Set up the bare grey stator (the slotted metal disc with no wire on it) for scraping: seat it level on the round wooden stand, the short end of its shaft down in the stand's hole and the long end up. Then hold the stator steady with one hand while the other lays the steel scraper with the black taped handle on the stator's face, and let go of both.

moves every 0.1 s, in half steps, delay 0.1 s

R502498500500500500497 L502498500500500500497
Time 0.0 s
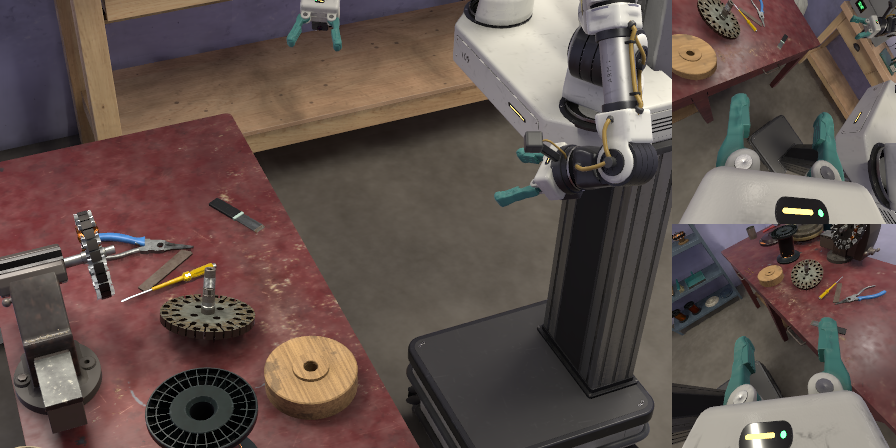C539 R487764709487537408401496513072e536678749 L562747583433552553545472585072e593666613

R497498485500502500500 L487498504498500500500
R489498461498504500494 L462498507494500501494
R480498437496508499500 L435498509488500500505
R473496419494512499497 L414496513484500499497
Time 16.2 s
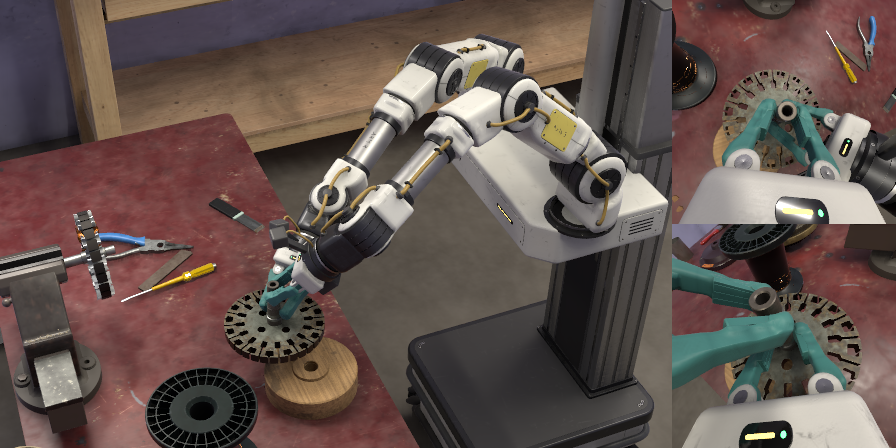C539 R477803567456544422413500549020e543754669 L477793568429570511516500599018e567733617

R560494467 L563492462e518494481
R544494476498500500500 L547492471e513498484
R530494484 L533490480e507500487
R515494495 L518490489e502500492
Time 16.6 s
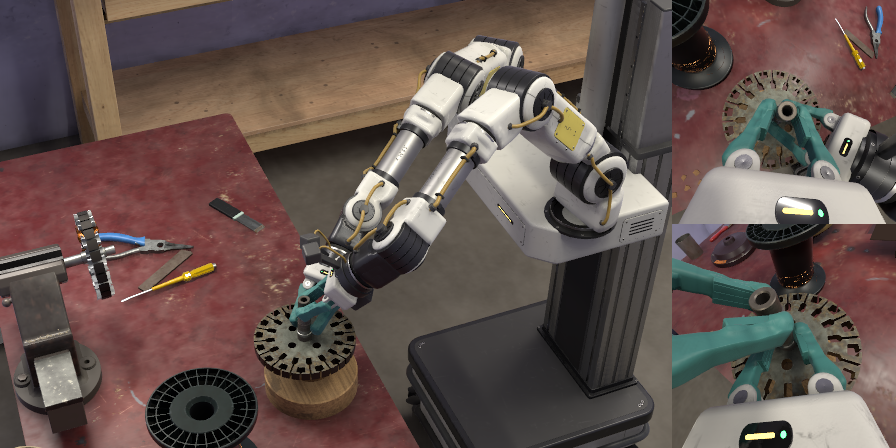C539 R487803560457545422413500549020e551757665 L486793561430570511516500599018e570731614

Le499502494
R501492506
R501492506
hold
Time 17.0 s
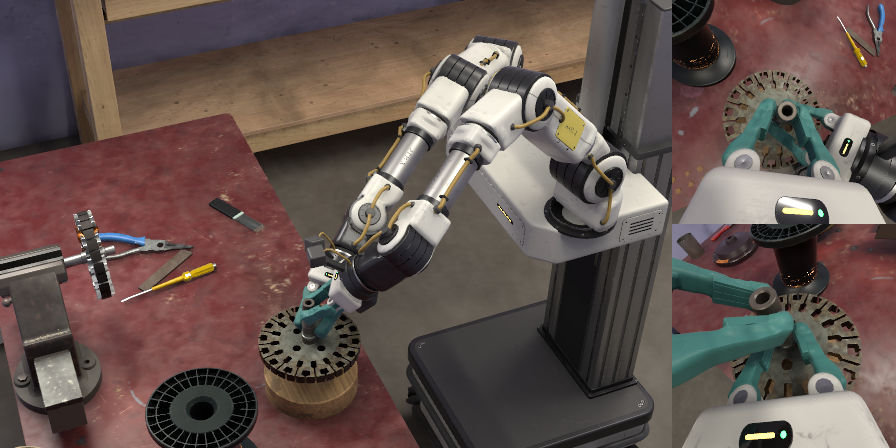C539 R488803560457544422413500549020e552757664 L487793561430570511516500599018e570731614

hold
R501502506 L504500503500500500500
R500512508 L504508503
R501520506500500498500 L504516503
R501520506e477514504 L504516503
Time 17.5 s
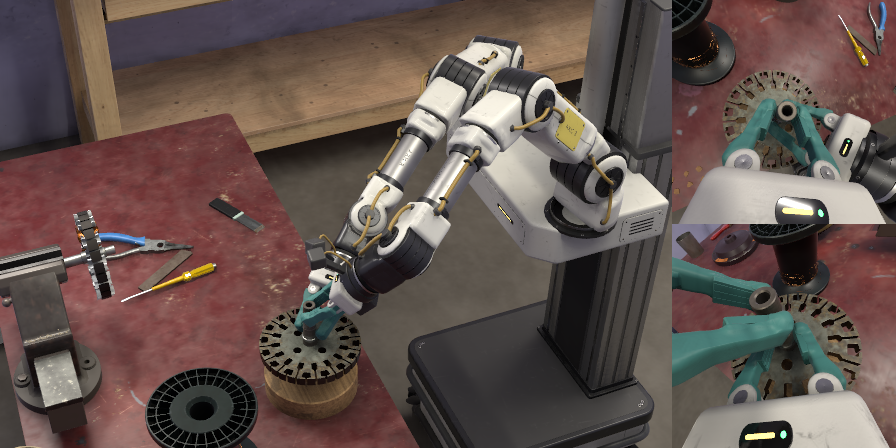C539 R488807560457545422413500549020e550758664 L487797561430570511515500599018e570732614

R501518506 L505514503500500500500
R500512508 L503510505
R500504508
Re480506508 L505494503
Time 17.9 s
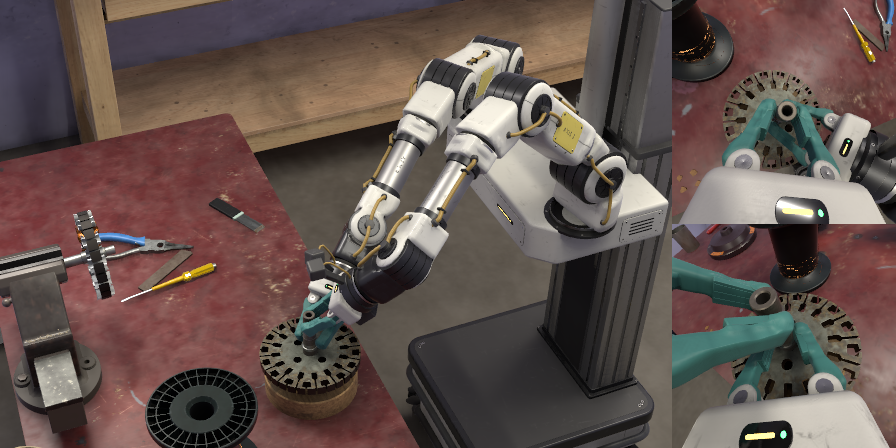C539 R488811560457545422413501549020e546759666 L487801561430571511515499599018e569733613

Re482504507
Re482506507
hold
hold
R499496506 L504494503
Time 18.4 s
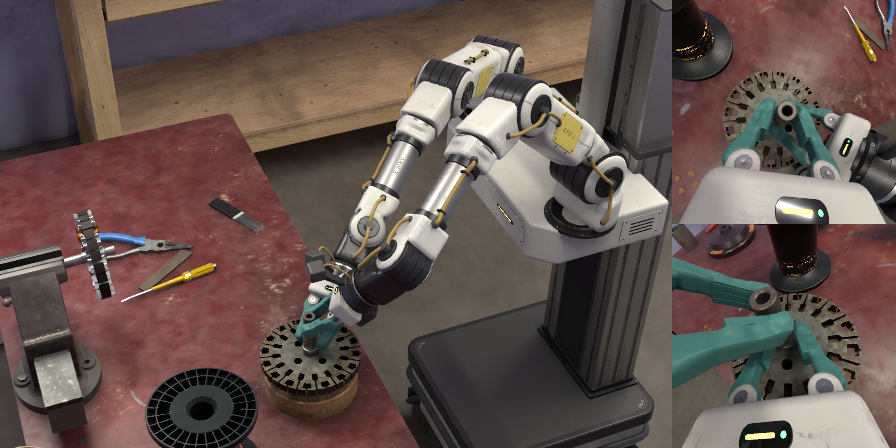C539 R488811560457546422413501548020e546759666 L487801561430571511515499599018e569733613

R499502506 L504498503
R499510506 L504506503
R500514508 L504510503
R501512506 L504510503
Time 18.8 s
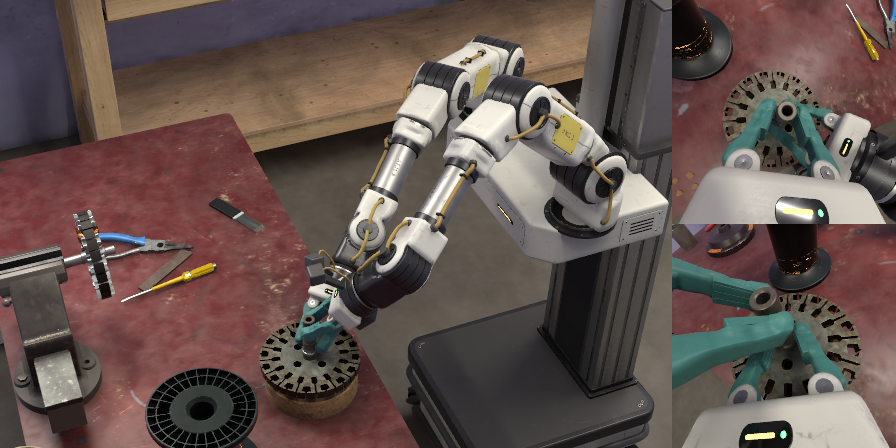C539 R488813560457545422413500549020e543761667 L487803561430571512516499599018e568734612

R501508506 L504506503
hold
L505496503
R501498506498500500500
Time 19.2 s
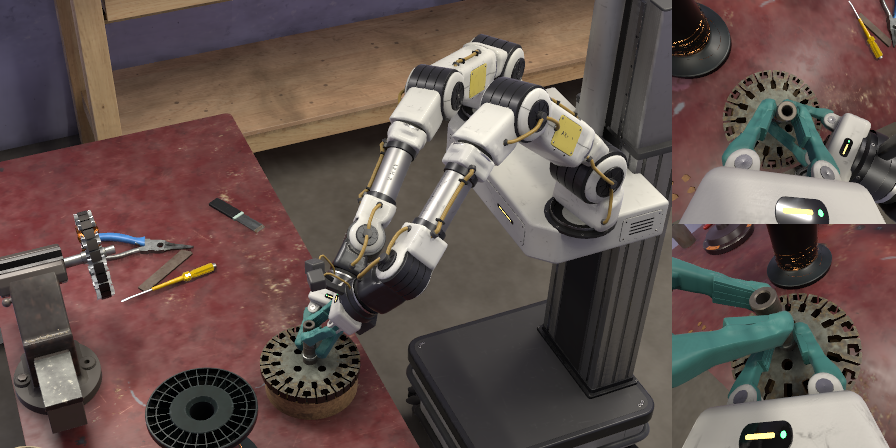C539 R488815560457545422413500548020e542762667 L487805561430570511515499599018e568735612

hold
hold
R499500506498500500516
hold
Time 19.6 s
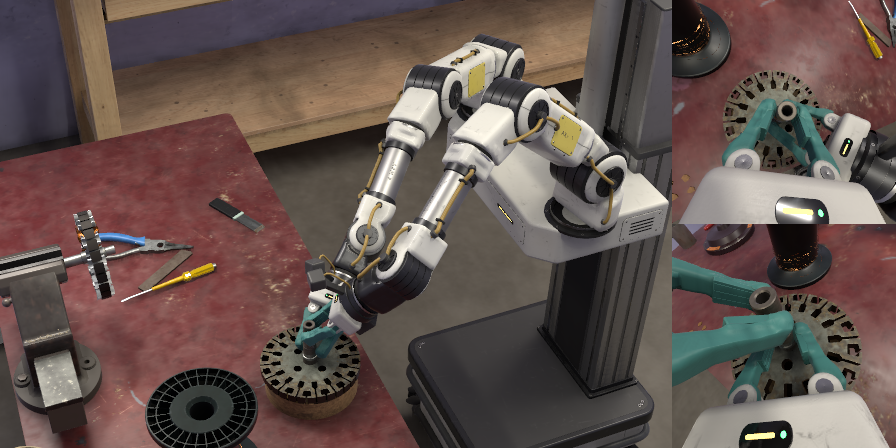C539 R488815560457544421413501548020e541762668 L487805561430570511515499599018e568735612

hold
hold
hold
hold
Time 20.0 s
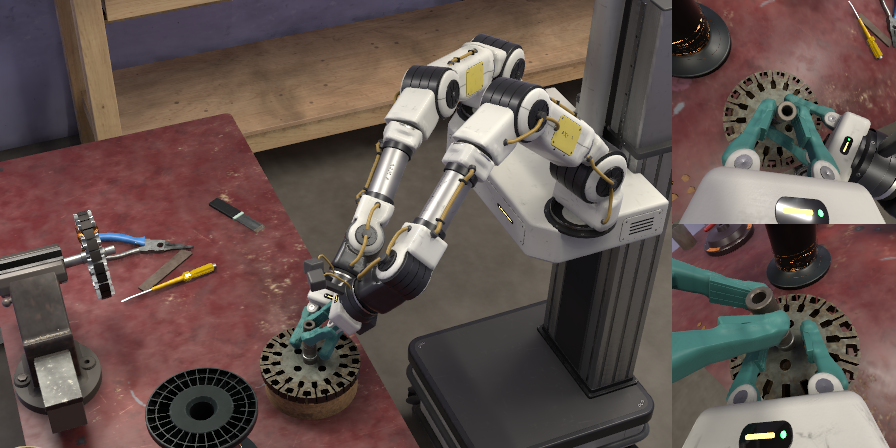C539 R487815560457544421413501549036e540763668 L487805561430570511515499599018e568735611

R505498507
R512490523
R520480541500502498500
R522470564500506498500
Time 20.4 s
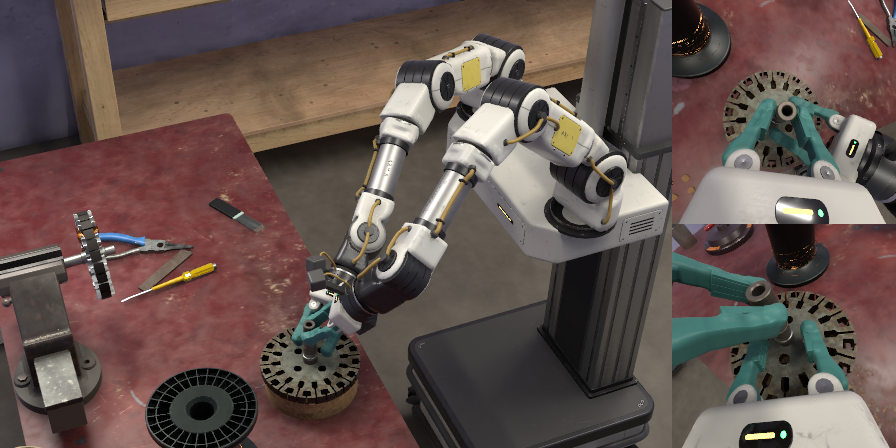C539 R490813566456545422413501550036e536758672 L487805561430570512515499599018e568735611

R518472583500514498500 L504496503
R498484589500524498500
R479500585502532498500
R468510579503538496500
